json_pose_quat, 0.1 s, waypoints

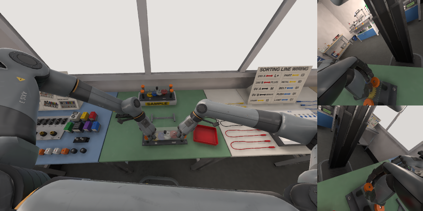R 389 -136 900, -1 0 -100, -56 83 0, 18, tips 13 30 123, 25 65 124, 6 63 124, -14 43 56. L 372 81 905, 2 0 -100, 62 78 1, 10, tips 11 -38 119, 25 -66 125, 6 -63 124, -13 -41 63. Base. Camera 127 2 1505, 62 4 -78, 6 -100 0
{"right": {"position": [0.389, -0.136, 0.900], "rotation": [0.003, 0.296, -0.955, -0.001], "gripper": 0.018, "thumb": [0.013, 0.030, 0.123], "index": [0.025, 0.065, 0.124], "middle": [0.006, 0.063, 0.124], "ring": [-0.014, 0.043, 0.056]}, "left": {"position": [0.372, 0.081, 0.905], "rotation": [0.012, 0.329, 0.944, 0.002], "gripper": 0.010, "thumb": [0.011, -0.038, 0.119], "index": [0.025, -0.066, 0.125], "middle": [0.006, -0.063, 0.124], "ring": [-0.013, -0.041, 0.063]}, "base": [0.000, 0.000, 0.000]}

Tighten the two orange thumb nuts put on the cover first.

{"right": {"position": [0.388, -0.136, 0.900], "rotation": [0.003, 0.198, -0.980, -0.002], "gripper": 0.004, "thumb": [0.021, 0.058, 0.112], "index": [0.024, 0.048, 0.119], "middle": [0.006, 0.049, 0.117], "ring": [-0.013, 0.043, 0.056]}, "left": {"position": [0.368, 0.088, 0.900], "rotation": [0.009, 0.327, 0.945, 0.004], "gripper": 0.041, "thumb": [0.018, -0.014, 0.123], "index": [0.026, -0.072, 0.124], "middle": [0.006, -0.073, 0.125], "ring": [-0.013, -0.040, 0.067]}, "base": [0.000, 0.000, 0.001]}
